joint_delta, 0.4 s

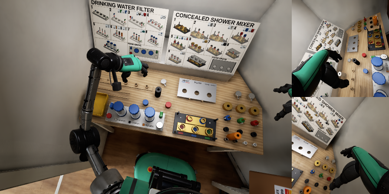R joints -20 130 32 108 101 -53 44, 512 -255 385, 0 0 -100, 100 0 0, 96, tips 15 -12 123, 21 106 124, 4 106 125, -13 107 122, -28 104 102. L joints 56 51 -13 92 83 -102 -28, 495 325 361, 0 1 -100, -62 78 1, 69, tips 15 -5 124, 24 -89 126, 6 -89 125, -10 -40 66, -21 -39 60. Torso joints 332. Base. Camera 204 191 1023, 30 9 -95, 25 -97 -1

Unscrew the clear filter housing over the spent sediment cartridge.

R501500500500500500500500 L639577251339771378016491t500493500i500505500m501503500r500500499l500500499 B500500500
